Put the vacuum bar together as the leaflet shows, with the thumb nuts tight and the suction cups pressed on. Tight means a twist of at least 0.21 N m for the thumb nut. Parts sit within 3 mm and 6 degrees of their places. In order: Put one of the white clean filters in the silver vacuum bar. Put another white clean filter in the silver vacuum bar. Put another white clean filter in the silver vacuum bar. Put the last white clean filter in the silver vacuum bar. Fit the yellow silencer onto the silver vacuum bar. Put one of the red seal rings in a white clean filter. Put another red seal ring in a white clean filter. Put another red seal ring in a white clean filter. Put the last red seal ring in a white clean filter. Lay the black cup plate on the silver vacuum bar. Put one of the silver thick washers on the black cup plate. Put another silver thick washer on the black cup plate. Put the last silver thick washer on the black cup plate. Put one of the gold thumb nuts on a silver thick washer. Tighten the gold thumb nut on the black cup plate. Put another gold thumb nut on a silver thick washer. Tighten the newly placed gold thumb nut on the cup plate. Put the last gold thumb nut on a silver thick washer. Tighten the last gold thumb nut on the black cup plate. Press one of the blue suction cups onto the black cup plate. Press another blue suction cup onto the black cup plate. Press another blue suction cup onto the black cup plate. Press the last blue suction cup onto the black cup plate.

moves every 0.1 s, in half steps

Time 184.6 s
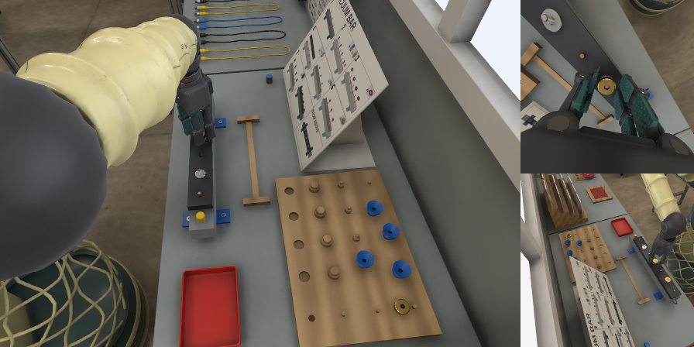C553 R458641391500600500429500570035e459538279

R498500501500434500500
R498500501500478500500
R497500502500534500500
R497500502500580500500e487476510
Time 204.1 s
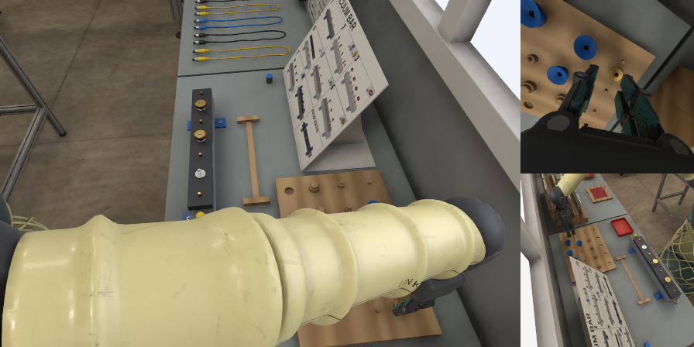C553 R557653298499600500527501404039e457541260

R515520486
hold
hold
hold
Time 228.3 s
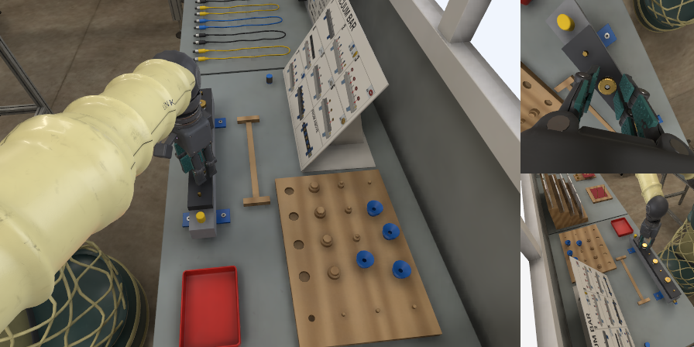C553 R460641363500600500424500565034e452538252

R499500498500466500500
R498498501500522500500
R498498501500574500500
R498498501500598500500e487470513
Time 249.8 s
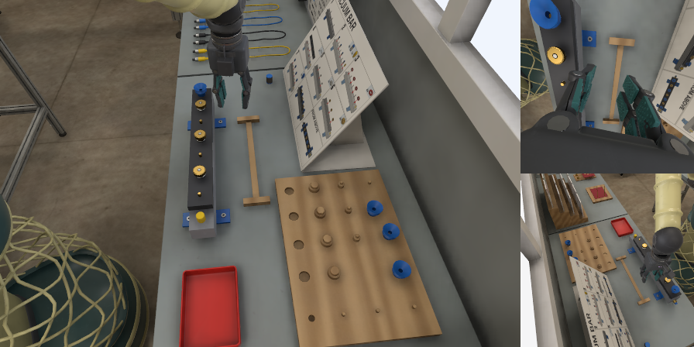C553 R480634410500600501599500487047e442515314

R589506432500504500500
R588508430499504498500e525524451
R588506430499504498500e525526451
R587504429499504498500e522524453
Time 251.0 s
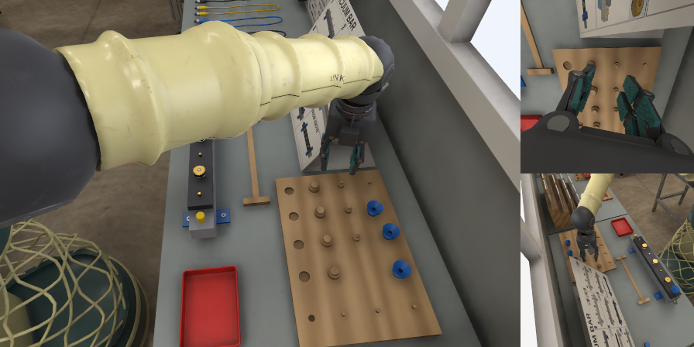C553 R538638362500600501597500478047e458534286

R578520438499504498500e523542485
R578536440499504498500
R572550445499504498500
R549556462
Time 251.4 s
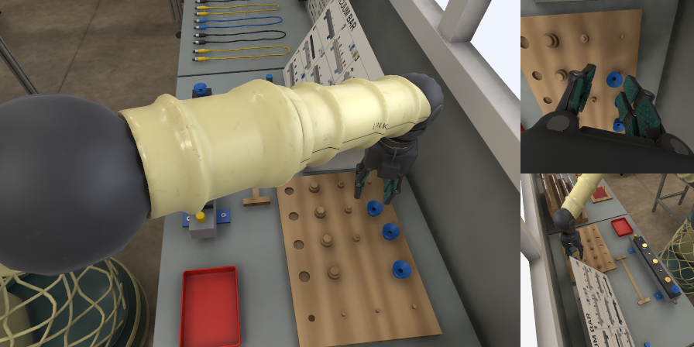C553 R555647350499600500597501475047e463545284

R527552479
R510530493
R501510502
hold
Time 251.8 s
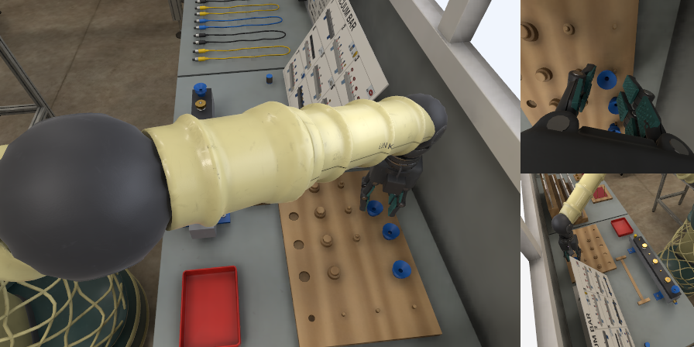C553 R557653348500600500597500475047e466550284

hold
R498510501
R497520502
R497524502
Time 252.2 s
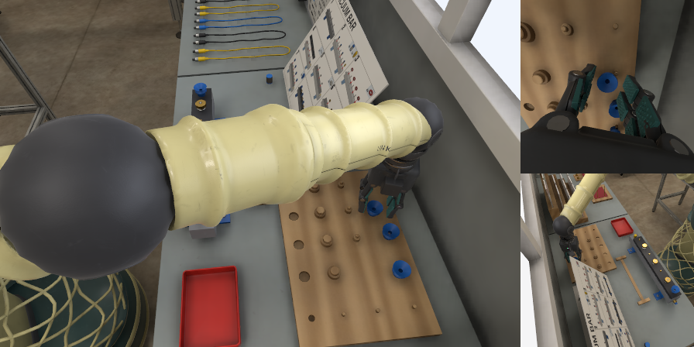C553 R557656348500600500597500475047e466550285

R498520501
hold
hold
R498498501500500500460
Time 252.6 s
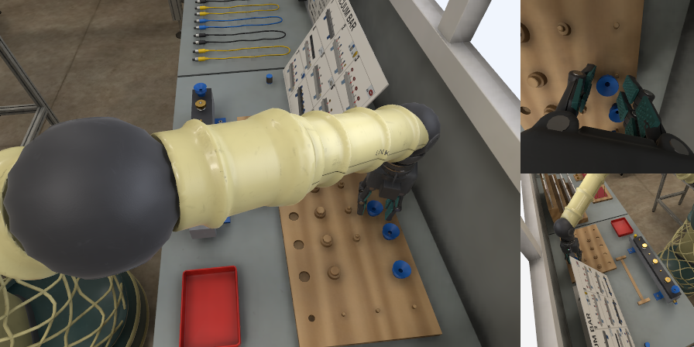C553 R557658348500600500597500475047e466551285

R500498500500500500460
R500500500500500500460
R498500501500500500465
hold
hold
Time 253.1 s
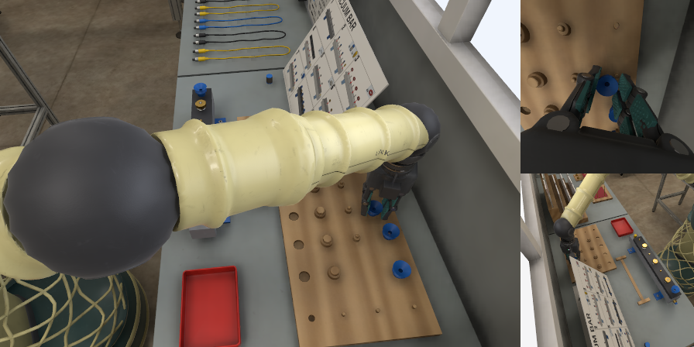C553 R557658348500600500597500475030e466551286

hold
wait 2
R497478500e498496491
R492460503
R471456515
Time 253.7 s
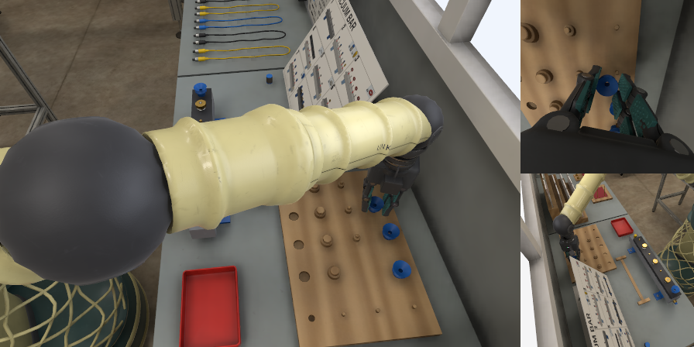C553 R555653349500600500597500475030e466550284

R443462528500498500500
R426466541500496500500
R416470549500496500500
R412472552498496501500e474456499
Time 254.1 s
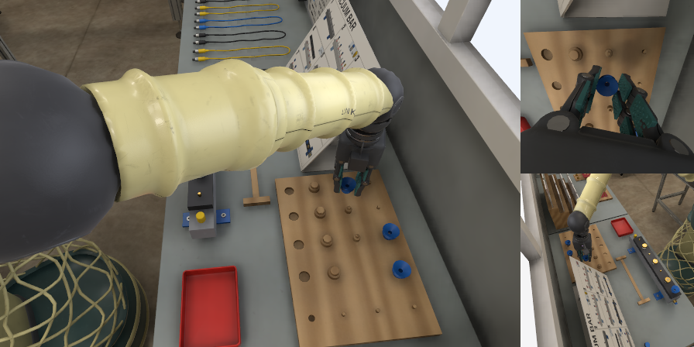C553 R539646358501600500597499477030e460539283

R412474552500494503500e476460501
R412476552501494502500e476458508
R412478552501496502500e476460511
R409478552501496502500e475462514
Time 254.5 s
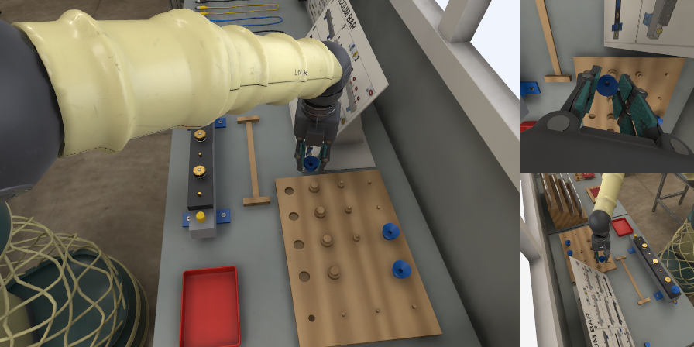C553 R519641369501600500598499481030e454529285

R409478552500496503500e473462518
R409478552498496501500e473462521
R407478553500494500500
R406478554501494502500
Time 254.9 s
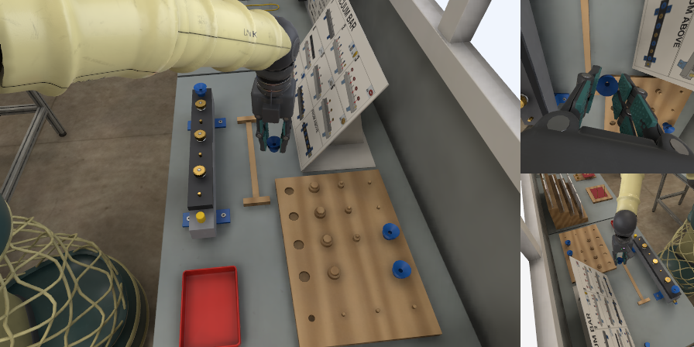C553 R499637381501600500599499485030e448520289

R407478553501496502500
R407480553500496503500e475470529
R406480554500494503500e475472529
R406484552e473472533
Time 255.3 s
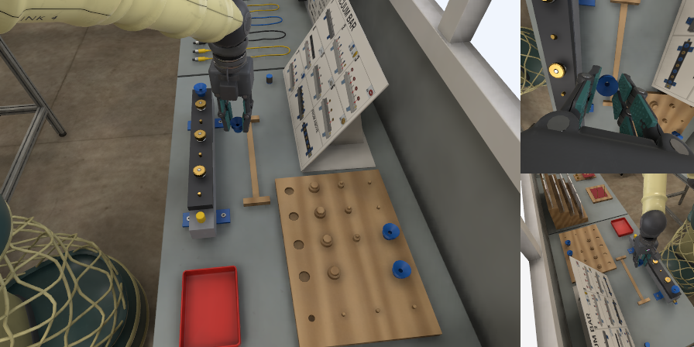C553 R478633392500600500599500488030e441512296

R408486550500496500500e471472535
R409492549500494500500
R414502548
R437518536501498502500
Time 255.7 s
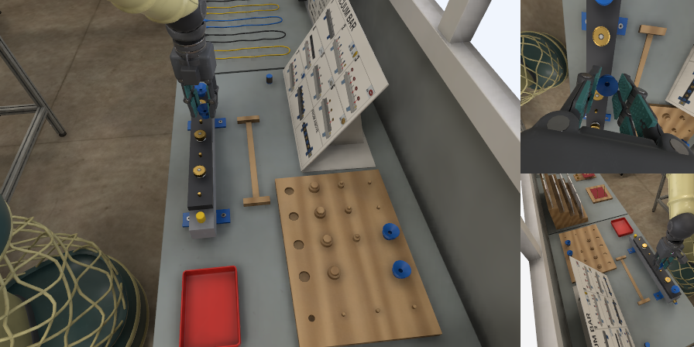C553 R459632403501600500600499491030e435506306

R464528522
R488520507
R498506501
hold
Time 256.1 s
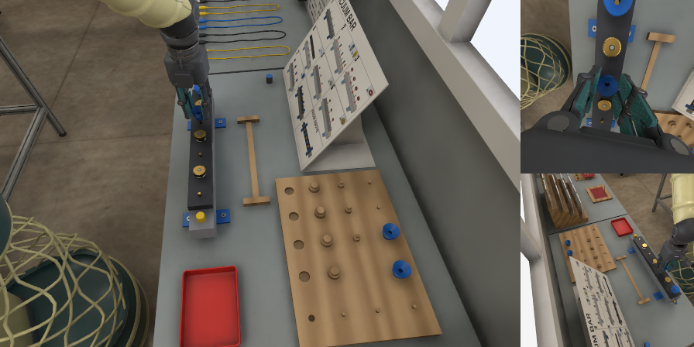C553 R456635405500600500600500491030e434507310

hold
hold
R502504499
R500506497
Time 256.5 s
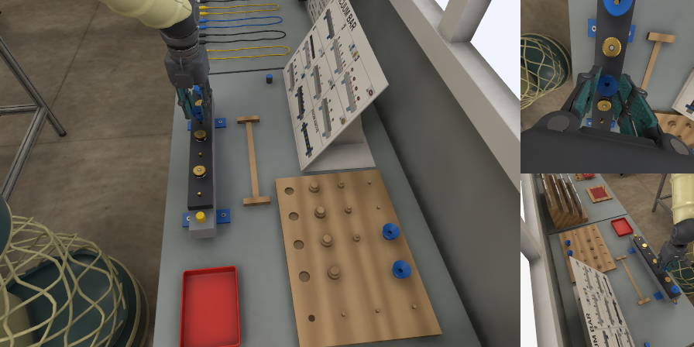C553 R456636404500600500600500491030e434507310

R502508499
R500508500
R500510500
R500510500
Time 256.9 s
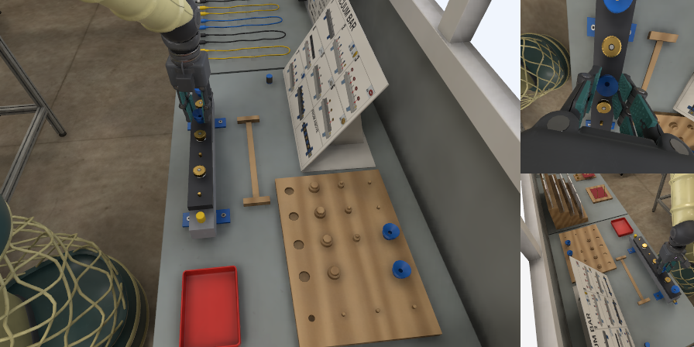C553 R457638404500600500600500491030e435507311

R500510500
R500512500
R500512500e508508501
hold
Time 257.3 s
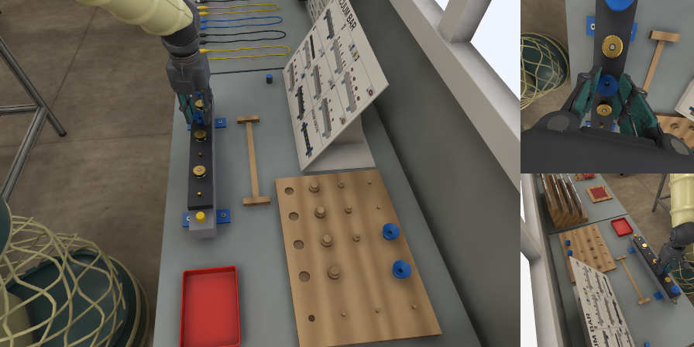C553 R456640404501600500600499491030e436508312

hold
R501502502
R501498502
hold
hold
R500500500
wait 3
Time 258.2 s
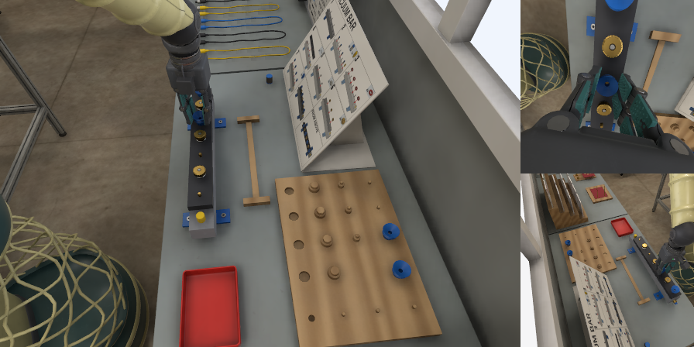C553 R456640404500600500600500491030e436508311

R500500500500500500516
hold
hold
hold
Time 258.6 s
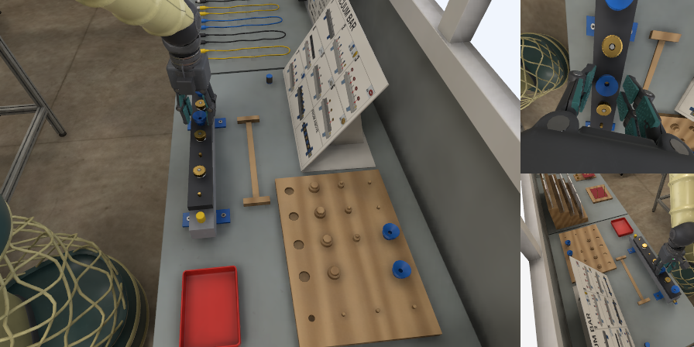C553 R457640404500600500600500491047e436508311

hold
hold
R500480500
R505464496
R524470482
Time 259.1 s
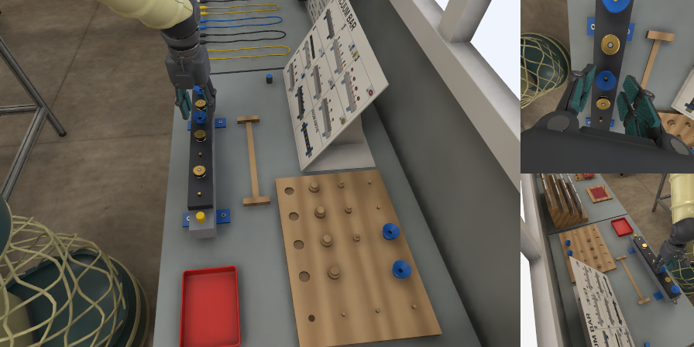C553 R458635403501600500600500492047e435507309

R546488468500502500500
R567500456500504500500e524518456
R581506448
R584510446500504500500
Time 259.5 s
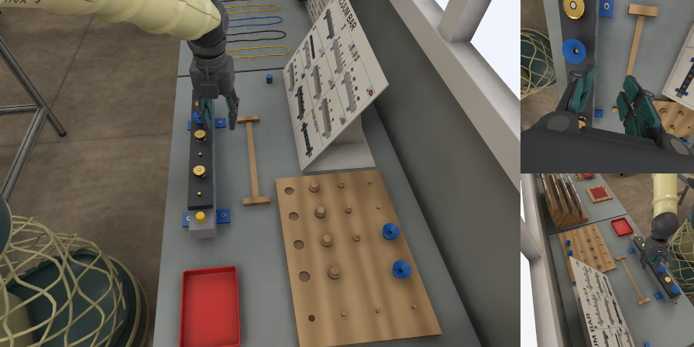C553 R473635393500600501599500489047e439510299

R583512444500504500500
R585512443500504500500
R588514440499504498500e527532459
R591514441499504498500e525534461
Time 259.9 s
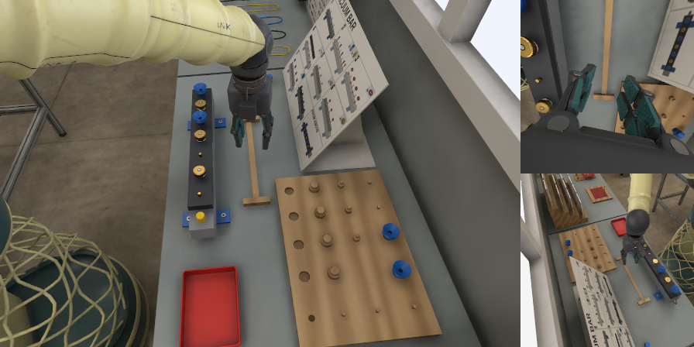C553 R492638380500600501599500486047e445516290

R588514440499504498500e523532465
R586512442499506498500e523530467
R586508444e521530471
R585510443500504500500e521532474
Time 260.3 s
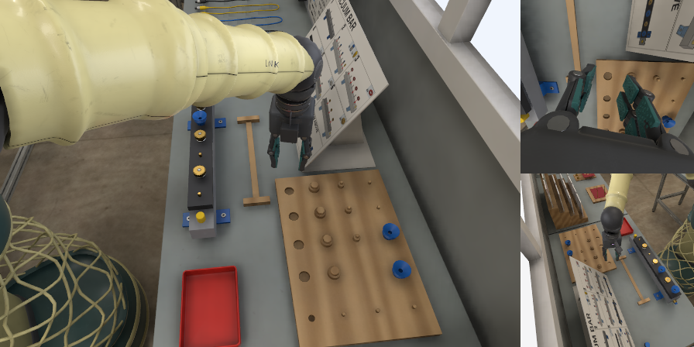C553 R512640367500600500599500483047e450524282

R585512443500504500500e521534474
R585508443499504498500e520534477
R583508441499504498500
R585510443499504498500
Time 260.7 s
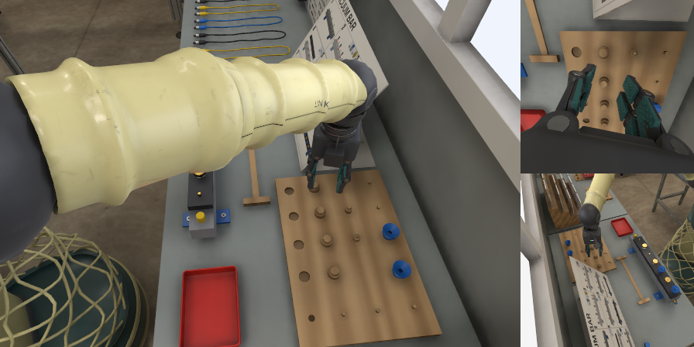C553 R531643354499600500598501480047e455532276

R589512445499504498500
R588516448500506497500e525544493
R584520448e526548495
R584522446499504498500e527550502
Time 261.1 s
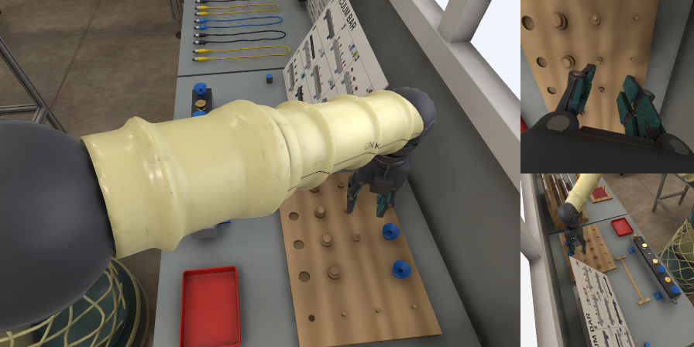C553 R550646342499600501597501477047e461542275

R581524448499504498500
R562532463
R537534476500502497500
R517520489
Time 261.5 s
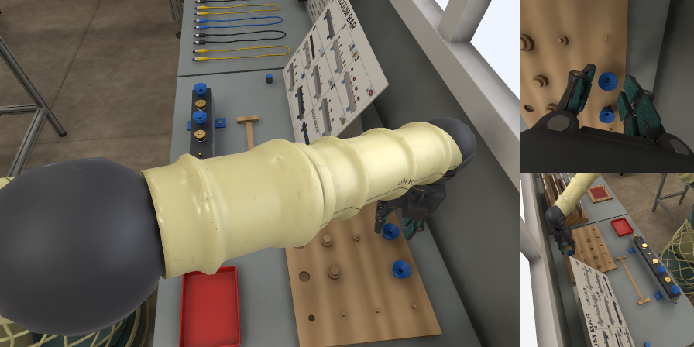C553 R562654334499600500597501474047e466552277

hold
hold
hold
R497510500
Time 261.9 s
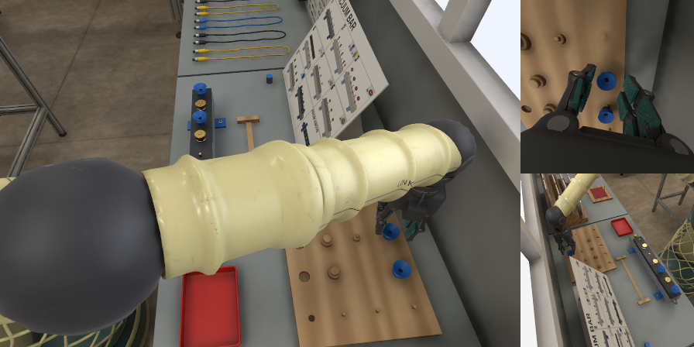C553 R563654334500600500597500474047e466552277

R496520498
R496522501
R497516502
R497508502
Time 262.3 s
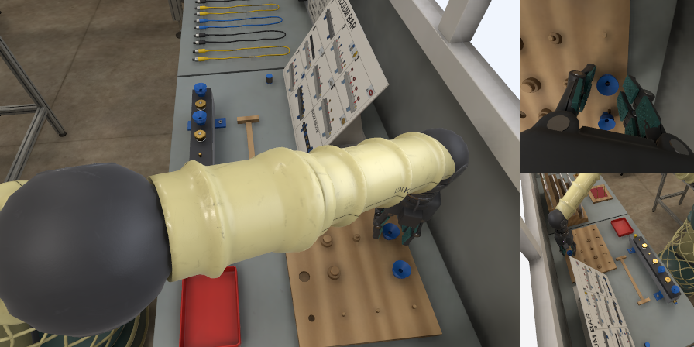C553 R562658334500600500597500474047e466553277

hold
R498500501
R498500501500500500460
R498498501500500500460
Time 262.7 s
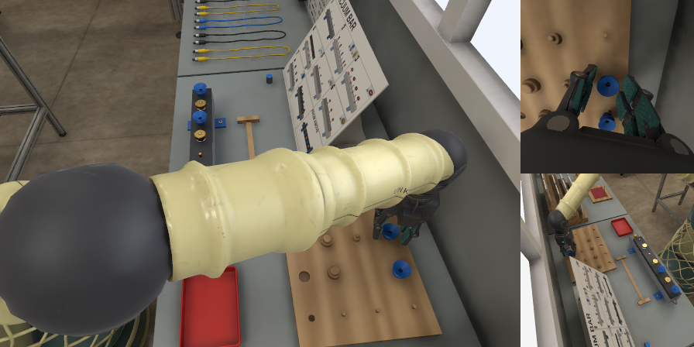C553 R562658334500600500597500474035e466554277

R498498501500500500460
R498498501500500500490
R498500501500500500490
R498500501500500500490
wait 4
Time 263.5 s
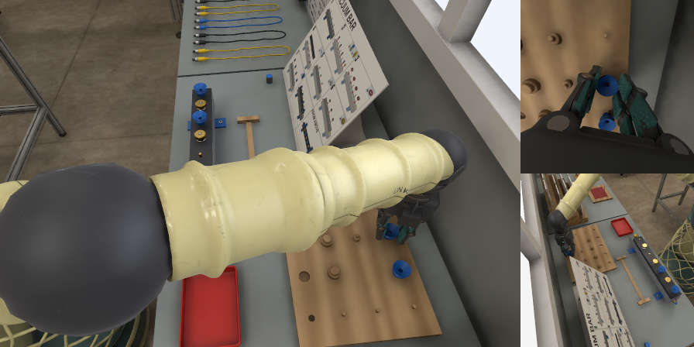C553 R562658334500600500597500474030e466554277

R498478501
R494460502
R471454512500498500500
R447462523e480462480
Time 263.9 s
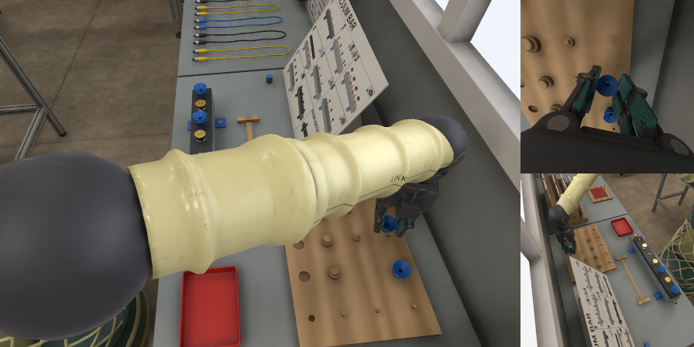C553 R558651336501600501597500475030e464549276

R426470531498496501500
R411474535498494501500
R406474539
R405474540500496503500
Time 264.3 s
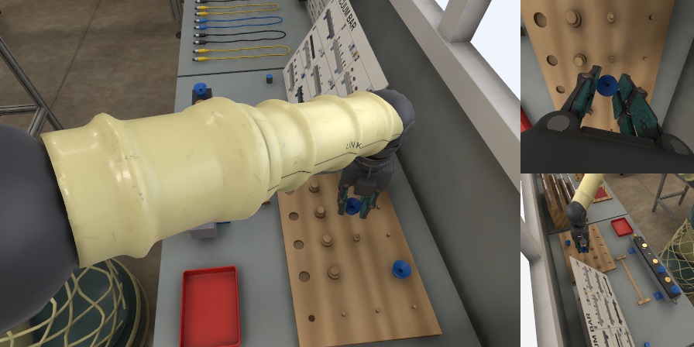C553 R539645344501600500598499478030e458538272

R406476539500494503500e473460488
R406476539
R406476539501496502500
R405476540501494502500
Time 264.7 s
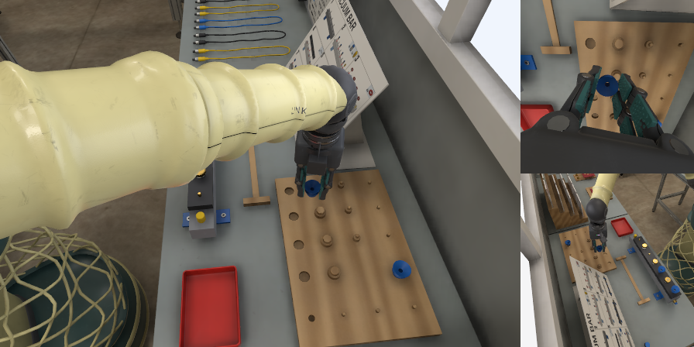C553 R518641352501600500598499482030e451527270

R406476539e473462501
R408478538498496501500e473464501
R406480539498494501500
R406482542500494503500
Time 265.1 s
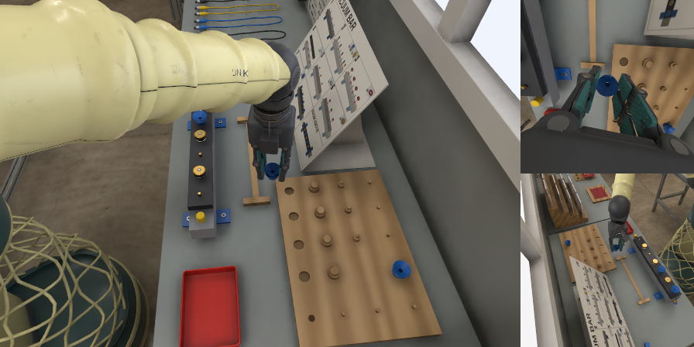C553 R498636360501600500599499486030e444519271

R407480543501496502500
R407478543501496502500e472468516
R405482540501496502500e475470517
R403488541500496503500e474470522
